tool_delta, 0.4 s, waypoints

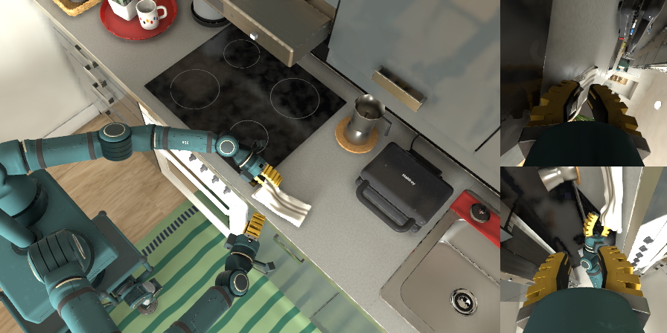R 54 1196 422, 32 19 93, -27 96 -10, 41. L 120 1289 590, 76 45 -46, 39 -89 -23, 14. Camera 2226, 3 89 45, 100 -3 0

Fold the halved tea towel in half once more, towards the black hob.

R500500500500500500499 L502501497500500500498
